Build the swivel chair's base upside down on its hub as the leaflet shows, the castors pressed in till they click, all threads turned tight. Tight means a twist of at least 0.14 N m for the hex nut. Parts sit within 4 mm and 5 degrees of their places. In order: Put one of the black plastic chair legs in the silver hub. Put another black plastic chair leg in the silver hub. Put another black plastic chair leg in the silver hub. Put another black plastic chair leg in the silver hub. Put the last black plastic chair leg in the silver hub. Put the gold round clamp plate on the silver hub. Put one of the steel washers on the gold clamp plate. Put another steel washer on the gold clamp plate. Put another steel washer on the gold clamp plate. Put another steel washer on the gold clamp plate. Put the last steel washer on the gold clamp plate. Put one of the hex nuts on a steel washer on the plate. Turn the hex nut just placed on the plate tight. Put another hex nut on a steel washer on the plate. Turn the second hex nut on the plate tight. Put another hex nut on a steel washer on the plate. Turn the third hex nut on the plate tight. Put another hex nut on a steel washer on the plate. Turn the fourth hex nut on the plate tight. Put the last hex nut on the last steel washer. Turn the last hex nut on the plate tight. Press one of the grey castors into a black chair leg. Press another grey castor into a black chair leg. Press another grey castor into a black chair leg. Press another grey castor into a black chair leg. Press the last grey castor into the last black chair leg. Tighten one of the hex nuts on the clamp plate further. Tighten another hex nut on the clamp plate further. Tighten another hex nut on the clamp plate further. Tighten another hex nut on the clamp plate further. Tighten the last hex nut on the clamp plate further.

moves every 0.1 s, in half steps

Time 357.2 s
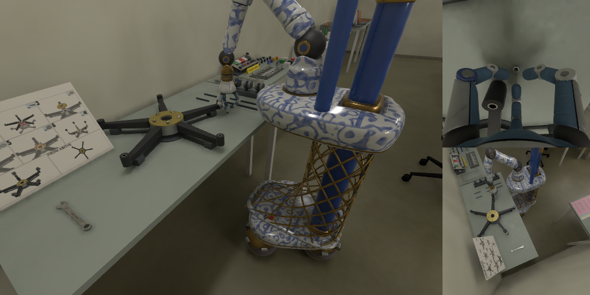C534 R503620520500600500530500405025t500480633i517510633m482510632e533481513

R500514500500510500500
R500526497500518500500
R500532497500514500500
R500530500
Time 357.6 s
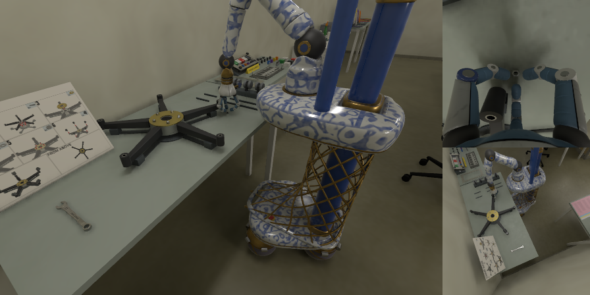C534 R503625520500600500522500402024t500480633i517510633m482510632e529485513

R500526500
R500520500
R500514500
Rt500502501i498498501m502499501
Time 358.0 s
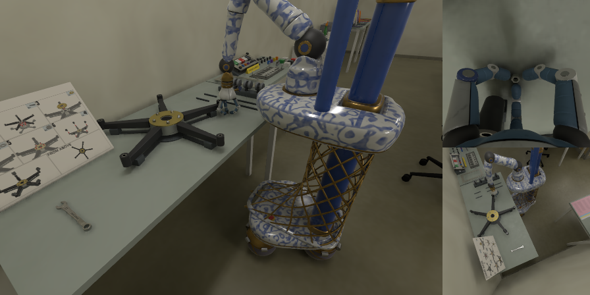C534 R503628520500600500522500402024t500481632i517510632m483510632e527488514

R500504500t500504501i497498501m503498501
R500502500i497498501m503498501
R500502500t500503501i496498501m504498501
R500500500t500503501i496498501m504498501
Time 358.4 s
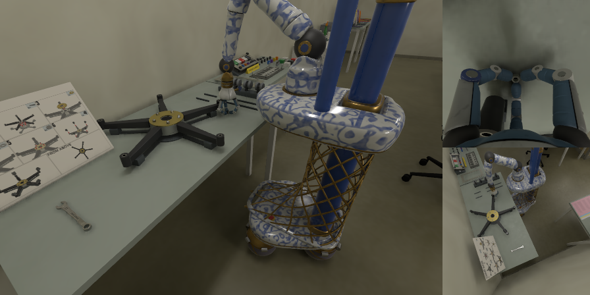C534 R503628520500600500522500402016t500484632i514508632m485508632e527487514

Rt500503500i496498500m504498500
Rt500504500i496497500m504497500
Rt500500499i499499500m501499500
Rt500501499i497498498m503498498
Rt500503497i495497496m505497496
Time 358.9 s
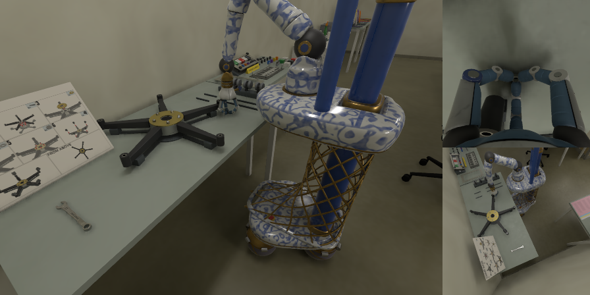C534 R503628520500600500522500402010t500487632i511506633m489506633e527487514

hold
hold
hold
R500480500500498500500
R500460500500494500500
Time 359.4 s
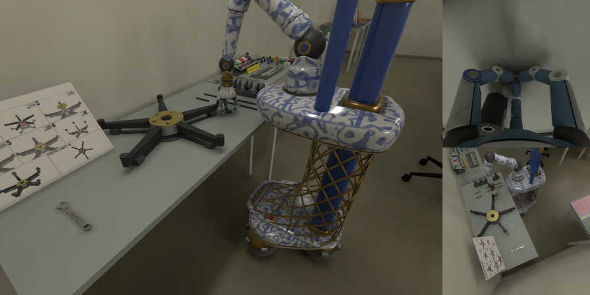C534 R503626520500600500523500403008t500487632i510506632m489506632e528486514

R500438500500484500500
R500422500500472500500
R498410497500466500500
R493406493500462500500
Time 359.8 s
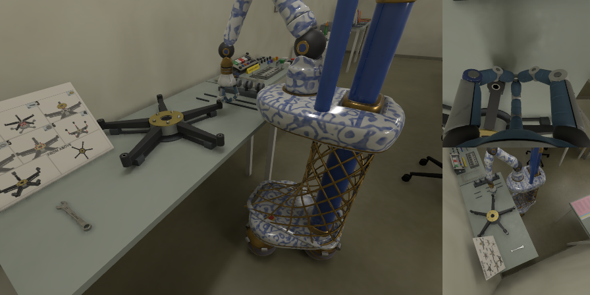C534 R503609520499600500542501409008t500487632i510506632m489506632e539476512

R484406487499460498500
R473410480499460498500
R461418469499460498500
R449428460499460498500
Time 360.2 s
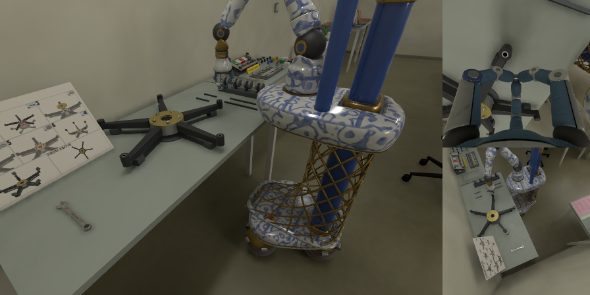C534 R497592516500600501563501423008t500487632i510506632m489506632e550467507

R439442452499460498500
R430454447498460501500
R425470443498460501500
R423482440500460500500
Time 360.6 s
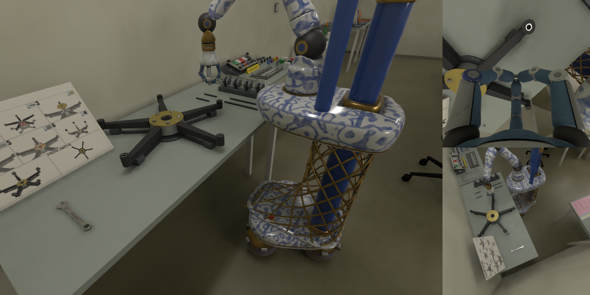C534 R482582503500600500585500447008t500487632i510506632m489506632e547468505

R420494439500460500500e444528493
R422500438500462500500
R423506440500462500500
R423512440498460501500
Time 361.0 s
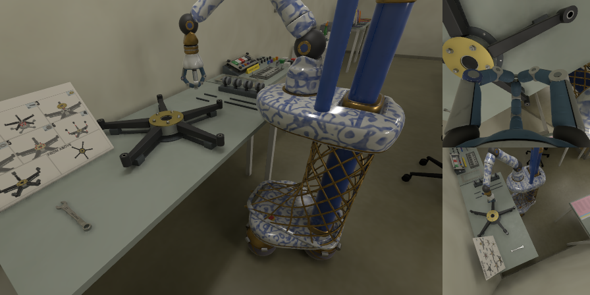C534 R465582491501600501596499474008t500487632i510506632m489506632e534475504

R424524441498460501500
R428534443498460501500
R437550449500462503500
R447564459500462503500
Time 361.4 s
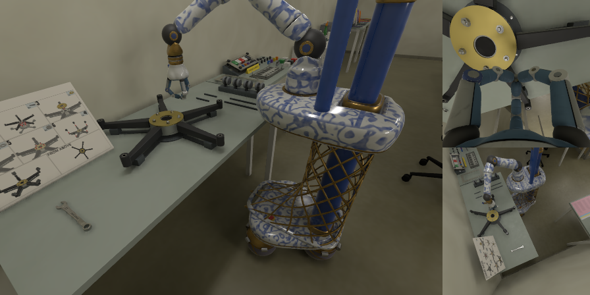C534 R452589480501600500600499499008t500487632i510506632m489506632e520487502

R464570474501466502500
R481568487501470502500
R494554495500482503500
R499538498500492503500
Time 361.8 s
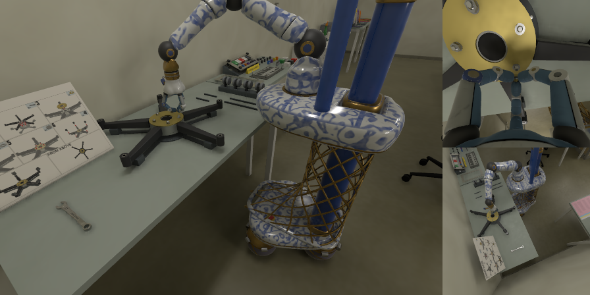C534 R447603476500600500598500520008t500487632i510506632m489506632e512498501

R500520500
R500508500500498500500
hold
hold
R501498502
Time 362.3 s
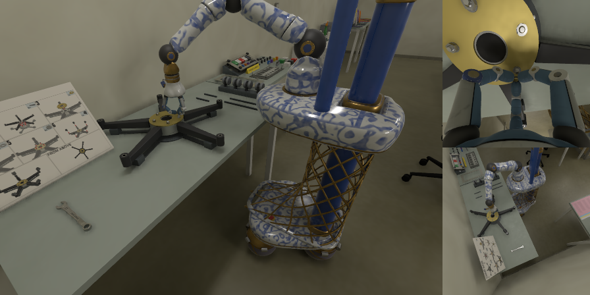C534 R447605476500600500598500521008t500487632i510506632m489506632e511499501

R501502504
R499506506
R499508506
R500506503
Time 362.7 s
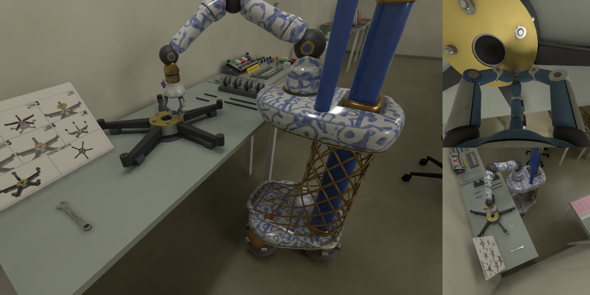C534 R447606477500600500598500521008t500487632i510506632m489506632e511500501

R501506502
R500506500
R500506500
R502506499
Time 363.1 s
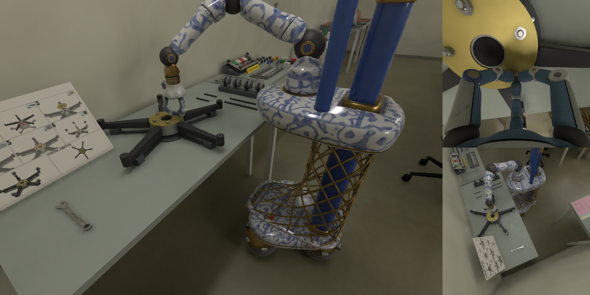C534 R447607477500600500598500521008t500487632i510506632m489506632e511501501

R502506499
R500504500
R500502500
hold
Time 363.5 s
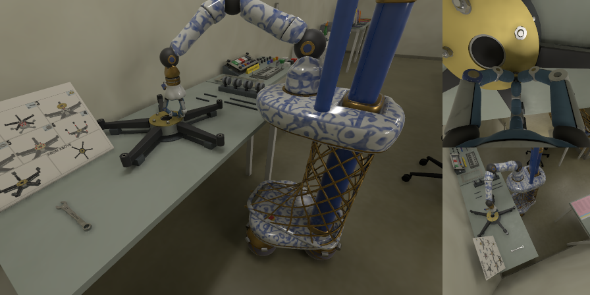C534 R447608477500600500598500521008t500487632i510506632m489506632e510501501

hold
R500500500
R500502500t500505498i493496495m507496495
R500506500500508500500t500506496i491494493m509494493
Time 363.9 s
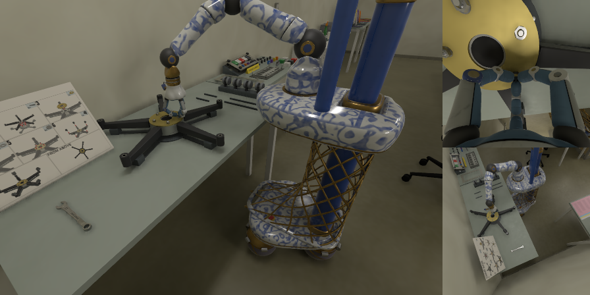C534 R447609477500600500598500521008t500488632i510506632m489506632e510501501

R501504502500544500500
R501504502500586500500
R498504501500606500500i491495494
R498502501501612502500
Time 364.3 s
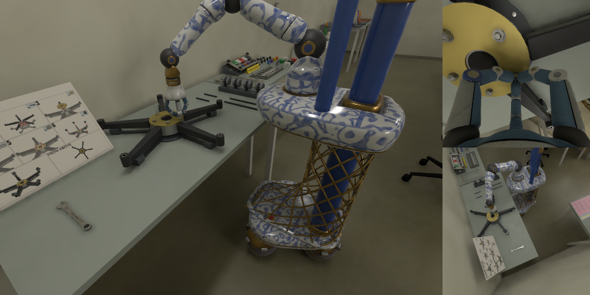C534 R447609477500600500596500471008t500487631i510505631m489506631e510499498

R500502503501612502500
R500502503500612500500
R500502503500612500500
R498502504500612500500
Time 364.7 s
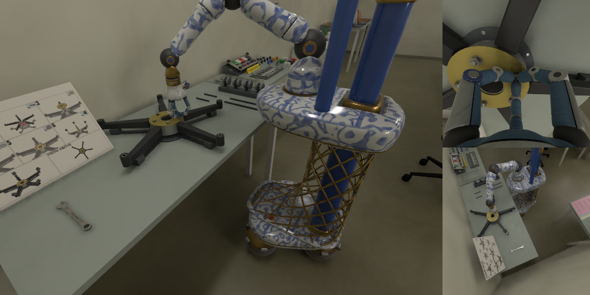C534 R447609477500600500546500411008t500488631i510506631m489506631e510496491

R498502504501612502500
R498502504501612502500
R498502504500612500500
R498502504500612500500
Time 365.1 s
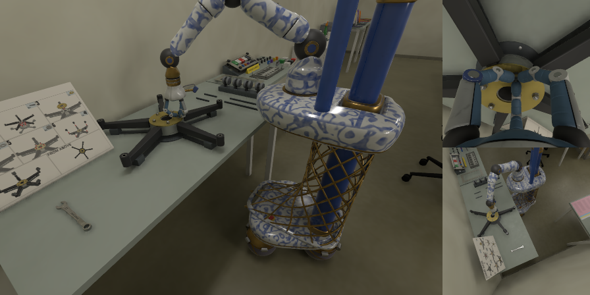C534 R447609477500600500478500403008t500488631i510506631m489506631e509495484

R499500506500612500500
R501500504501610502500
R501500504501612502500
R501500504500612500500
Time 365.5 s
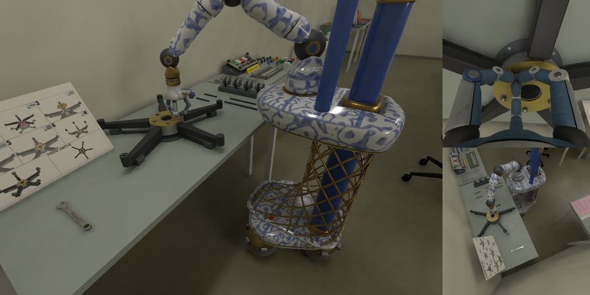C534 R447609477500600500410500457008t500488631i510506632m490506631e509494477

R499500506498612501500
R501500504501612502500e498502460
R501500504501612502500
R501500504500612500500
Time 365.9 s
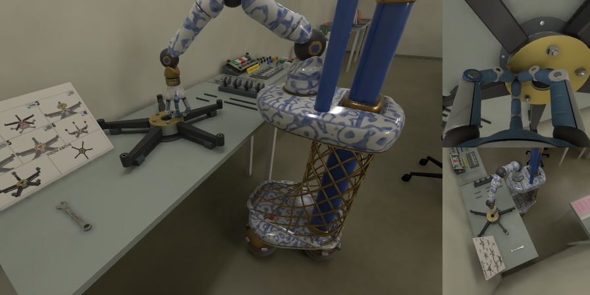C534 R447609477500600500406500535008t500488631i511505632m490505631e509494470

R501500504498612501500
R500500503501612502500
R500500503501612502500
R500500503500610500500
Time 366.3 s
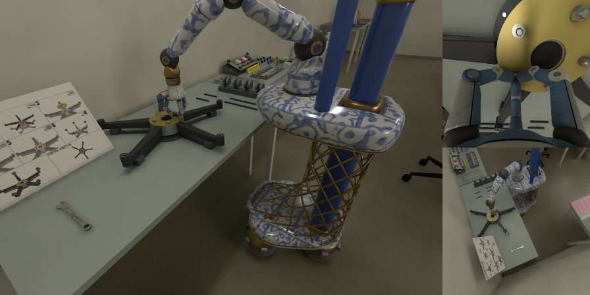C534 R447609477500600500460500592008t500487632i510505632m490505631e509495463

R500500503498610501500
R500500503501610502500
R500500503501610502500
R498500501500610500500
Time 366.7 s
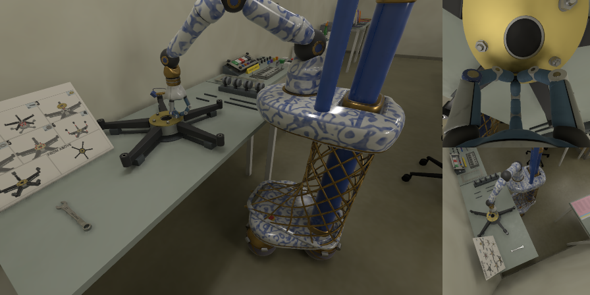C534 R447609477500600500528500596008t500487632i510505632m490505631e509497456

R497500502500612500500
R497500502500612500500e499520464
R497500502501610502500
R497500502501610502500
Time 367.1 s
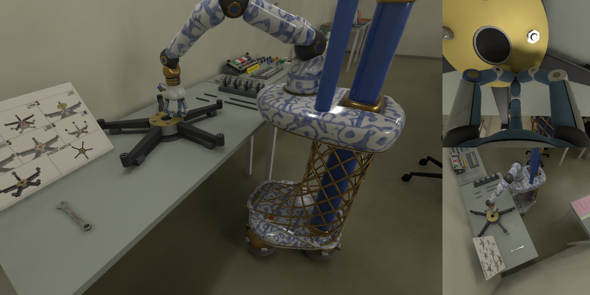C534 R447609477500600500593500537008t500487631i509505632m489505632e509501449

R498500504501610502500
R497500502498604501500t500504498i494496495m508496495
R497500502500570500500t500501499i498498498m503498498
R497500502500526500500t500499500i501500500m500499500
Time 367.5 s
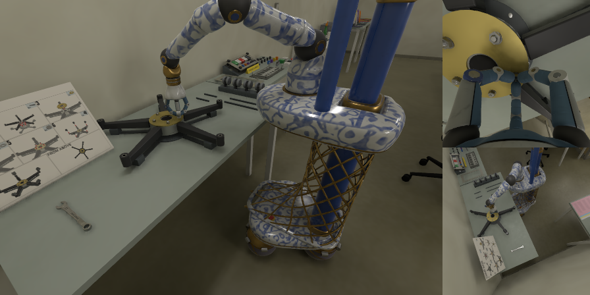C534 R447609477500600500595500470008t500488631i509506632m489506632e509504445

R498500504500466500500t500498500i501500500m499500500
R500500503500416500500t500497501i502501500m498500500
R500500503502392499500t500496500i503501500m498501499
R500502500502388499500i503501500m498502499e501486522
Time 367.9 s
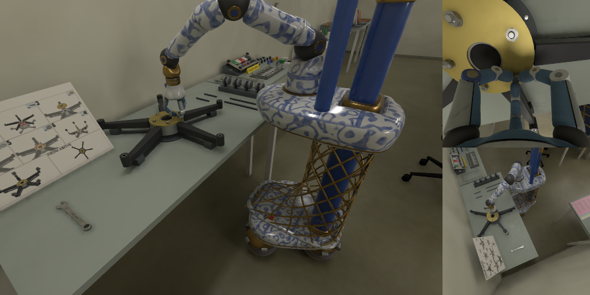C534 R447609477500600500599500515013t500485632i511507632m485506632e509501448

R500500500500388500500t500498500i502501500
R500500500500390500500
R501500502500390500500t500499501i502501501m500501501
R500500500500390500500i502501501
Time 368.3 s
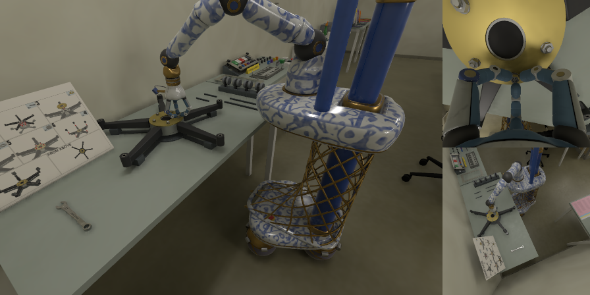C534 R447609477500600500565500576017t500483632i513508632m485508632e509498454

R500500500500390500500t500499501
R500498500500390500500i502501500
R503500500500388497500
R500500500500390497500
